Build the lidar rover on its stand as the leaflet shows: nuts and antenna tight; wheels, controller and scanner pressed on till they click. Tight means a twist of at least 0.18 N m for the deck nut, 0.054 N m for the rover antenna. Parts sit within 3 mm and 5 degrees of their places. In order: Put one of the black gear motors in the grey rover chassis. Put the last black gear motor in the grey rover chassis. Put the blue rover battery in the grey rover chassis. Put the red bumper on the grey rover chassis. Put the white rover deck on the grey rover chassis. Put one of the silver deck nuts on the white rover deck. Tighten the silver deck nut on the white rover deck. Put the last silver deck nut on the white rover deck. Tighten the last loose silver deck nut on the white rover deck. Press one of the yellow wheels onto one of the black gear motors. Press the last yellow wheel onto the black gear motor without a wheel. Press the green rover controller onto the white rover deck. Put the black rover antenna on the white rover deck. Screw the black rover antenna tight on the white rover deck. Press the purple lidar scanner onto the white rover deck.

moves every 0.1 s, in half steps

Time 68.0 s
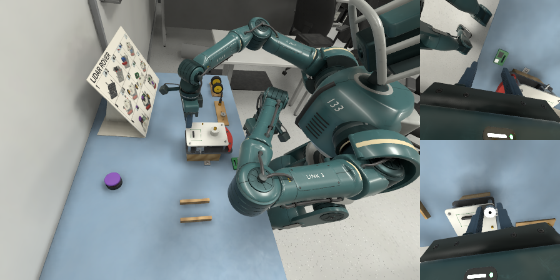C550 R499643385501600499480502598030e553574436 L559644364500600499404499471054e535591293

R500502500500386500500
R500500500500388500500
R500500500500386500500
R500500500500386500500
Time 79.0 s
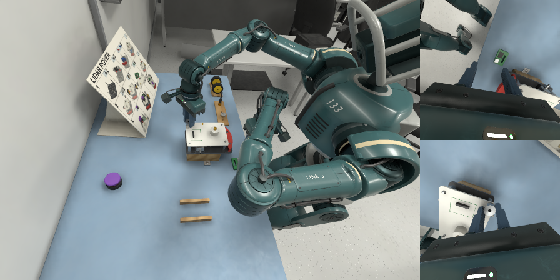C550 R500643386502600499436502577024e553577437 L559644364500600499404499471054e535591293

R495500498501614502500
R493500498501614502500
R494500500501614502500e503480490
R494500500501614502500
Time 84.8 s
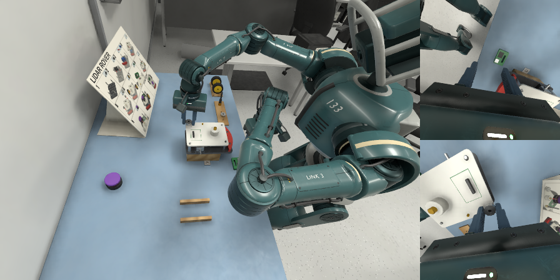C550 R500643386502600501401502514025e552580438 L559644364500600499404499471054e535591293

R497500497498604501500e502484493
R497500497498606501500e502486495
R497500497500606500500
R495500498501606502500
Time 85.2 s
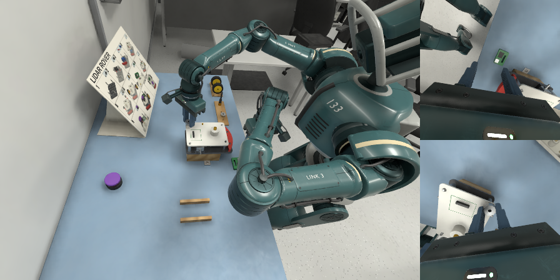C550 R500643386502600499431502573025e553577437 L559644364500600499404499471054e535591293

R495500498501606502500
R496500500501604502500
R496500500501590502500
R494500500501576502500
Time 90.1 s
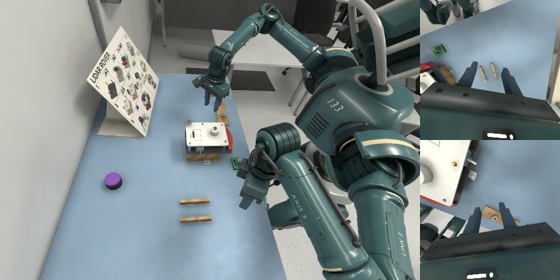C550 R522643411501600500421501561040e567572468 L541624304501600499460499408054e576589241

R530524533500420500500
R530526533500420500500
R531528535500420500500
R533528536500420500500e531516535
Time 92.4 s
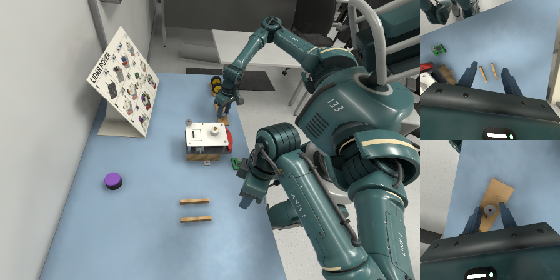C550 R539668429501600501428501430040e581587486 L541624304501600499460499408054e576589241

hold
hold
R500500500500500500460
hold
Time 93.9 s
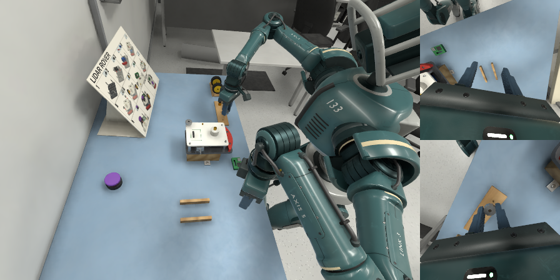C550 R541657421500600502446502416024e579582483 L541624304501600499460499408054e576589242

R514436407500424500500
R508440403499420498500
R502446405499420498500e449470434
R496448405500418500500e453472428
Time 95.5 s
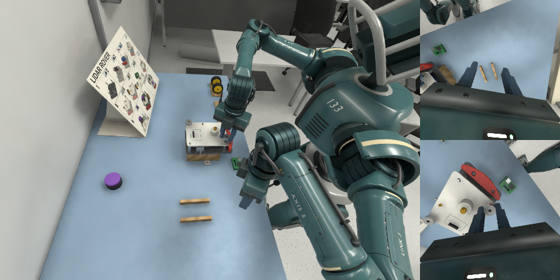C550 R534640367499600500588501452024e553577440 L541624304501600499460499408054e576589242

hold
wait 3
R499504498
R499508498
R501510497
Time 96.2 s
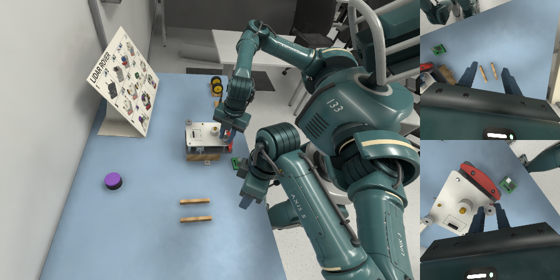C550 R534641367499600500588501452024e553578439 L541624304501600499460499408054e576589242

R501508497
R502508499
R500508500
hold
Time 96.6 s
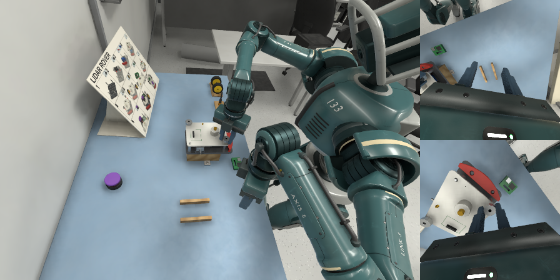C550 R534642366498600500588501452024e553578439 L541624304501600499460499408054e576589242

hold
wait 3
R499502498500544500500
R499502498500590500500
R500502500500610500500
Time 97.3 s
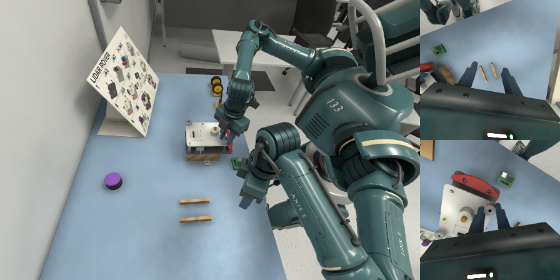C550 R534642366499600501569502428024e553577439 L541624304501600499460499408054e576589242

R500502500500614500500e504480494
R502500499500612500500e503476492
R502500499500614500500e503478492
R501500497500614500500e503480492
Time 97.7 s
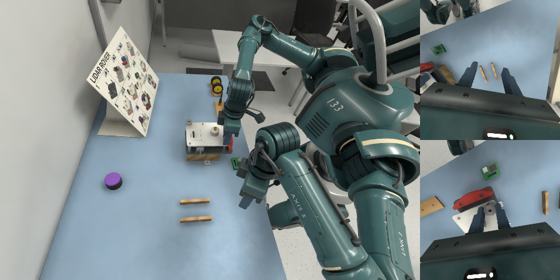C550 R534642367499600502494502400024e554573438 L541624304501600499460499408054e576589241

R501500497500612500500e505482492
R501500497499612498500e506480493
R502500499499614498500e506478493
R502500499500612500500e507478491
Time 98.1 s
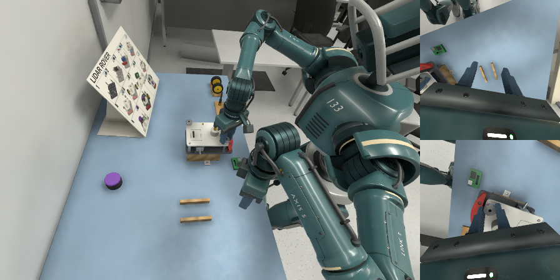C550 R534642367501600501422502437024e555569437 L541624304501600499460499408054e576589242

R502500499500610500500e507478491
R502500499500612500500e507476491
R501500497500614500500e508474488
R501500497500612500500e510474488
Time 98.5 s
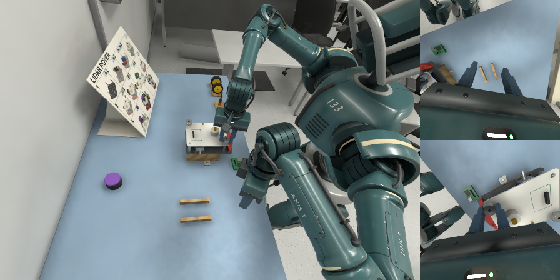C550 R534642367502600500403502524024e557564435 L541624304501600499460499408054e576589242

R501500497500612500500e512474487
R499500498500614500500e511472485
R499500498500612500500e513470482
R499500498500612500500
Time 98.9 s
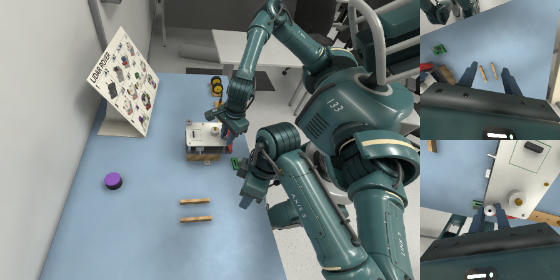C550 R535642367501600499451502587024e559558431 L541624304501600499460499408054e576589242

R499500498500612500500
R500500500500612500500
R500500500500612500500
R500500500500612500500
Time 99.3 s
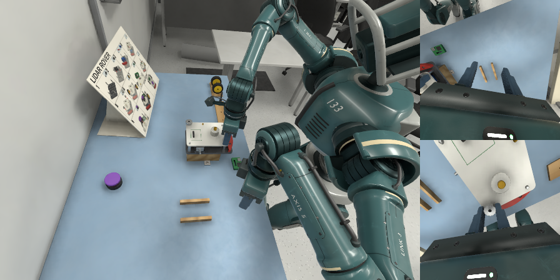C550 R535642366500600498531502595024e562552427 L541624304501600499460499408054e576589242

R498500501500612500500e524466467
R498500501500612500500e525466465
R498498501501612502500
R498498501500612500500
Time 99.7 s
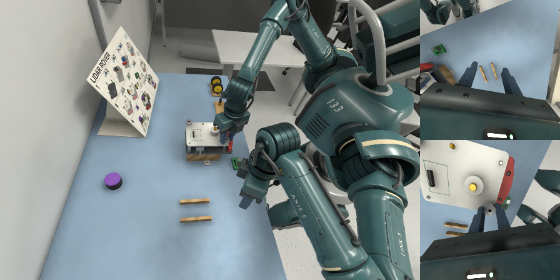C550 R535642366499600499591502542024e567545420 L541624304501600499460499408054e576589242

R498498501500606500500
R498498501501566502500
hold
R500498500500504500500
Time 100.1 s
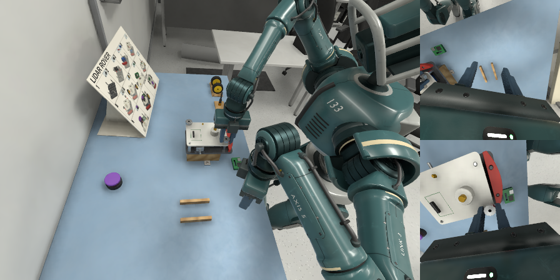C550 R535642366498600499600502504024e570542415 L541624304501600499460499408054e576589242

hold
R500498500502500499515
R500498500502500499507
R500498500500500500500
hold
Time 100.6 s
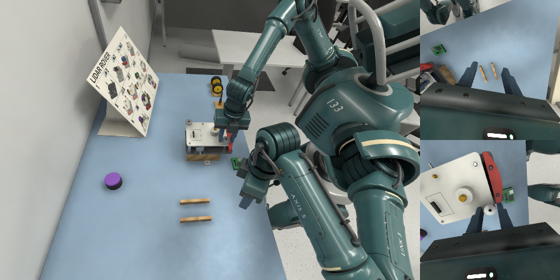C550 R534642366498600500600502503031e570542415 L541624304501600499460499408054e576589242

hold
R500504500
R500506500
hold
R500502500
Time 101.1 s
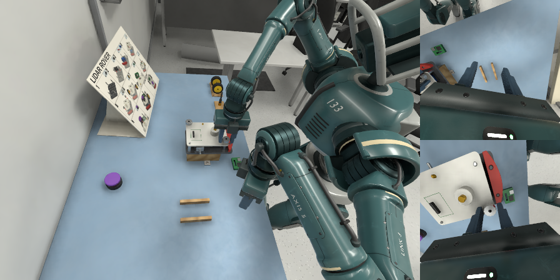C550 R534643366498600500600502503031e570543415 L541624304501600499460499408054e576589242

hold
hold
R500500500500454500500
R500500500500406500500
R500500500500386500500
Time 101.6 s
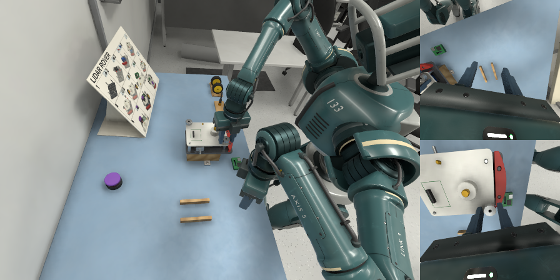C550 R535643366498600499597502525031e568545418 L541624304501600499460499408054e576589242

R500500500500386500500
R502500499500388500500
R500500500500386500500
R500500500500386500500
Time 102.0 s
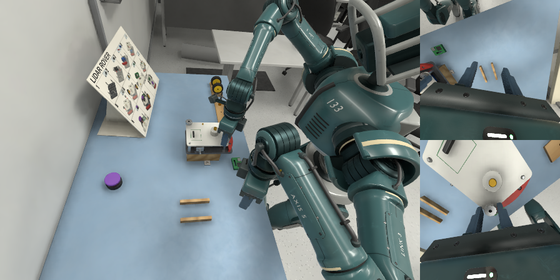C550 R535643366500600499536502593031e563551426 L541624304501600499460499408054e576589242

R499500498500388500500
R499500498500386500500
R500500500500388500500e486528520
R500502500500386500500e487526518
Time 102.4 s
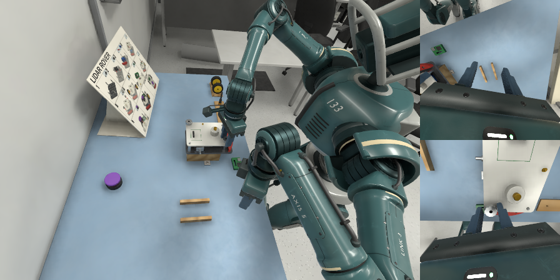C550 R534643366501600499456501590031e559558431 L541624304501600499460499408054e576589242

R500502500500386500500e487528518
R500500500499388498500e489528517
R500500500499386498500e491528514
R498500501500386500500e491526514
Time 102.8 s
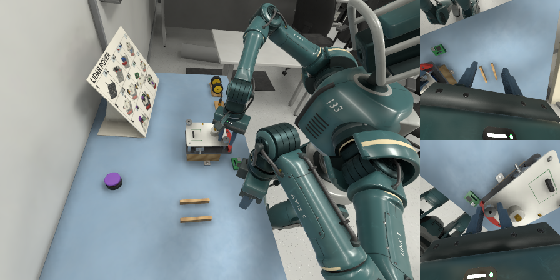C550 R534643366502600500404502528031e557564434 L541624304501600499460499408054e576589242

R500500500500386500500e490526512
R502500499500386500500e493524509
R500500500500386500500e493522509
R500500500500386500500e493522509
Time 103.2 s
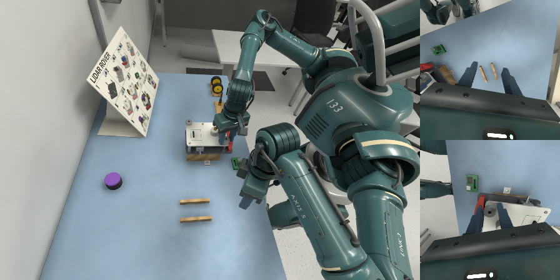C550 R534643366501600501415502447031e555569436 L541624304501600499460499408054e576589242

R500500500500386500500e494522507
R502502499500384500500e496522506
R500500500500386500500e496520506
R500500500500388500500e495518504
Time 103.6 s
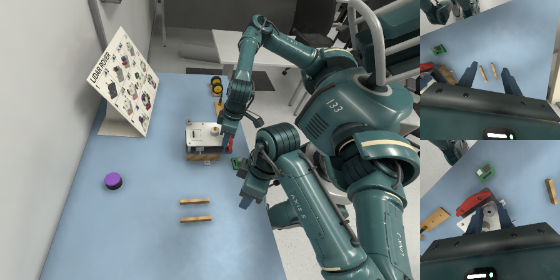C550 R534643366500600502483502402031e554573438 L541624304501600499460499408054e576589242

R500500500500386500500e495518504
R500500500500386500500e497516503
R500500500500394500500
R500500500500432500500
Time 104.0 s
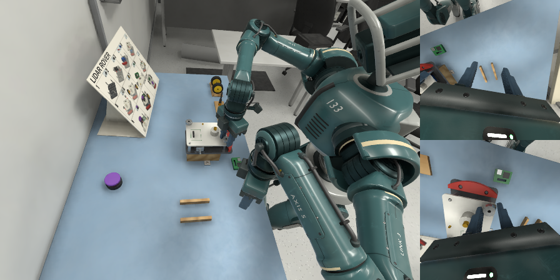C550 R535643366499600501560502420031e553577439 L541624304501600499460499408054e576589242

R499500503500474500500
hold
R500500500500500500469
hold
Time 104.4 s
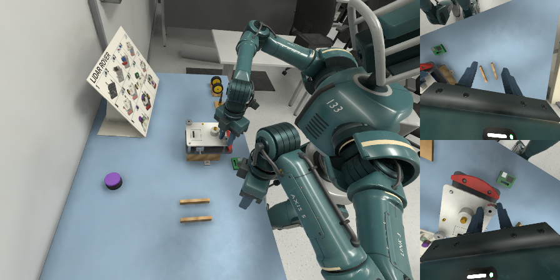C550 R534643366499600501569501427025e553578439 L541624304501600499460499408054e576589242

hold
hold
R500500500500508500500
R500500500500546500500
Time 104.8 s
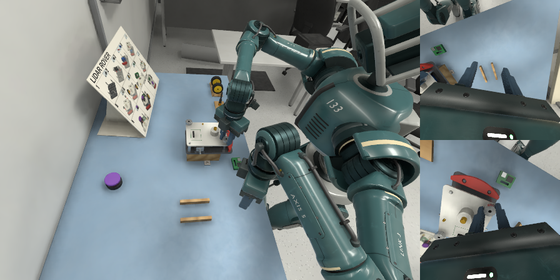C550 R534643366499600501568502427024e553578439 L541624304501600499460499408054e576589242

R502500499500588500500
R502500499500610500500
R501500497500614500500e503478492
R501500497500614500500e503476492
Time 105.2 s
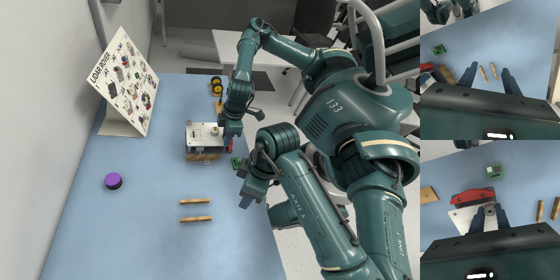C550 R534643366500600502501502400024e553575438 L541624304501600499460499408054e576589242

R501500497500614500500e503478492
R499500498500616500500e506480493
R499500498500614500500e505480492
R499500498500614500500e505478492
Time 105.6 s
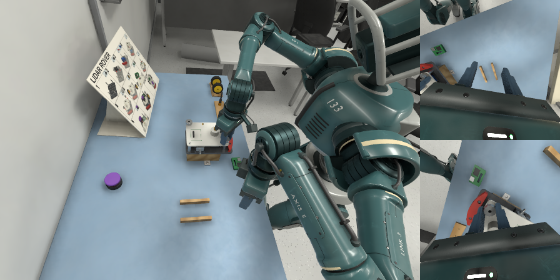C550 R534643367501600502427502432024e555570437 L541624304501600499460499408054e576589242

R501500497500616500500e506476489
R501500497500614500500e508478488
R499500496500614500500e508476488
R499500496500612500500e508474488
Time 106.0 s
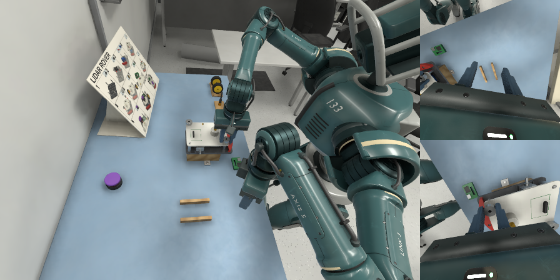C550 R534643367502600501400502508024e556565435 L541624304501600499460499408054e576589242

R499500496498614501500e510474488
R499500496498614501500e512474487
R499500496500616500500e511472485
R499500498500614500500e512470480
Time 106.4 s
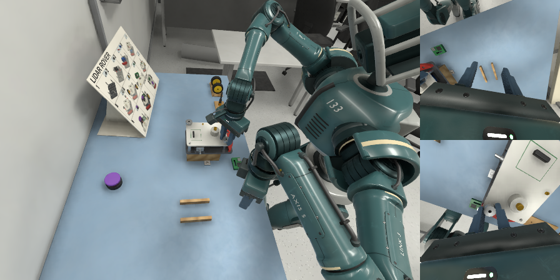C550 R535643367502600499440502580024e558560432 L541624305501600499460499408054e576589242

R499500498500612500500
R499500498500614500500
R499500498500614500500
R499500498501614502500
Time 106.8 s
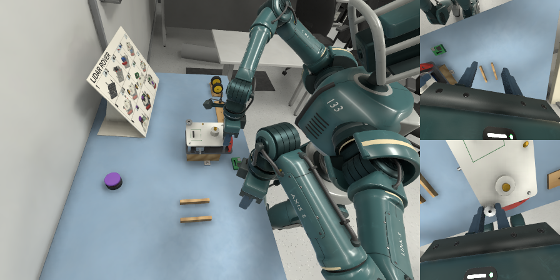C550 R535643367500600498518502598024e561554428 L541624304501600499460499408054e576589242

R499500498501614502500
R499498498500614500500e523466465
R497498499500614500500
R497498499500614500500
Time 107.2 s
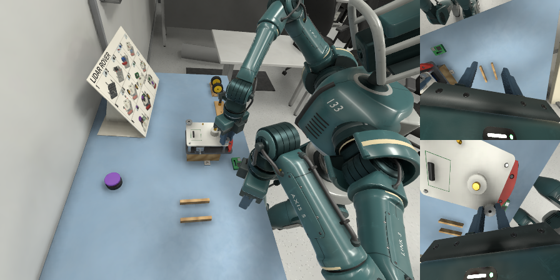C550 R535643366499600499579502561024e566547421 L541624304501600499460499408054e576589242

R499498498500614500500
R499498498500612500500
R499498498500604500514
R499498498500568500507
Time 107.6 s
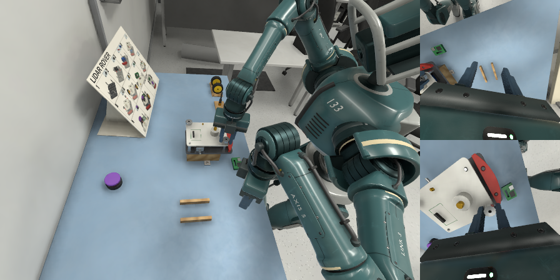C550 R534643366498600500597502474025e571542413 L541624304501600499460499408054e576589242

hold
R501500502502504499500
R501500502
hold
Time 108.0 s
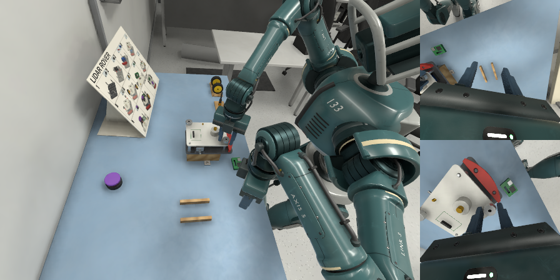C550 R534643366498600501593502463031e572541411 L541624304501600499460499408054e576589242

hold
R500502500500454500500
R500502500500408500500
R501502502500388500500
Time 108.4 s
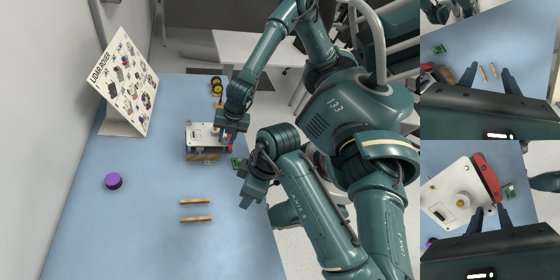C550 R534643366498600500600502495031e570543415 L541624304501600499460499408054e576589241

R501500502500388500500
R500500500500390500500
R500500500500388500500
R500500500500388500500
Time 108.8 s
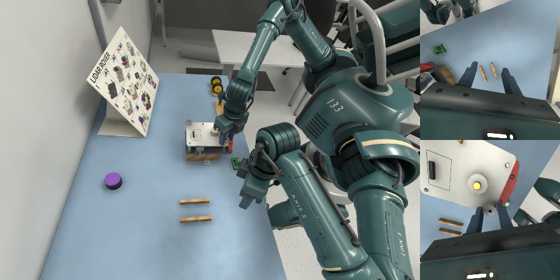C550 R535643366499600499578502562031e565548423 L541624304501600499460499408054e576589241

R500500500500390500500
R500500500500388500500
R498500501500388500500
R500500500500388500500
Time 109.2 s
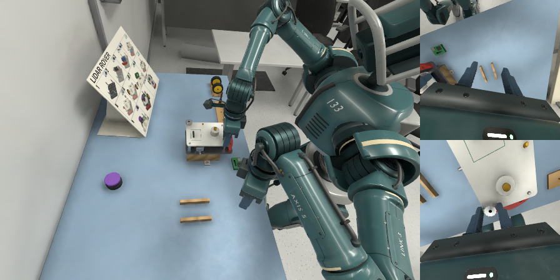C550 R534643366500600498497502600031e560555429 L541624304501600499460499408054e576589241

R500500500500388500500
R500500500500388500500e489526515
R500500500500388500500e491524514
R500500500500386500500e490526512
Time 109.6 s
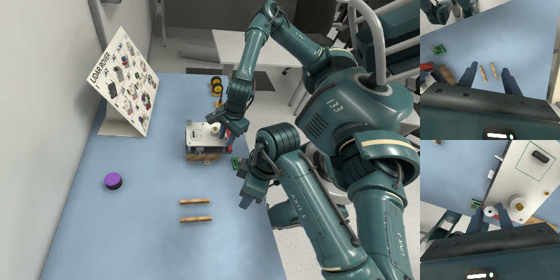C550 R534642366501600499425502566031e558561433 L541624304501600499460499408054e576589242

R502502499500388500500e490528512
R500502500500388500500e490526512
R500500500500386500500e491526510
R500500500500388500500e493524509
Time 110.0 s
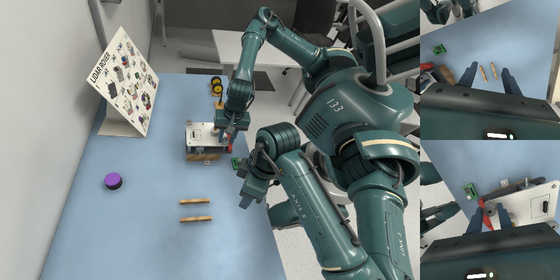C550 R534643366502600500400502500031e556567435 L541624304501600499460499408054e576589242

R500500500500388500500e492524507
R500500500500386500500e492522507
R500500500500388500500e493520505
R500502500502388499500e495520504
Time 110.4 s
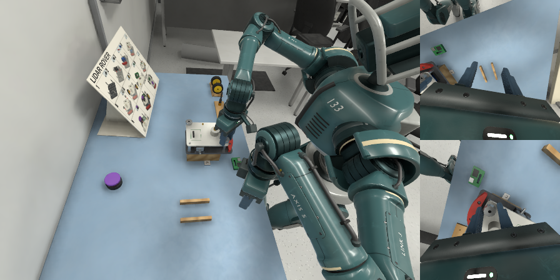C550 R534643366501600501440502420031e554571437 L541624304501600499460499408054e576589241

R500500500500386500500e495520504
R500500500500388500500e495520504
R500500500500388500500e495518504
R500500500500386500500e496518501
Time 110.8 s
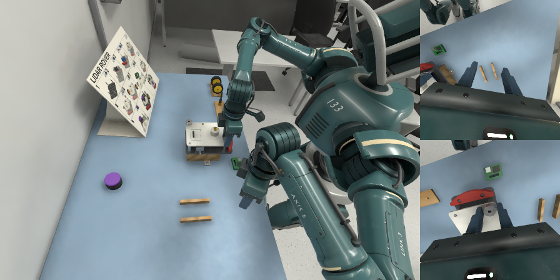C550 R534643366499600502518502402031e553576438 L541624304501600499460499408054e576589241

R499500498500394500500e496516501
R500502500500434500500e498510501
R500500500
R500500500500496500500
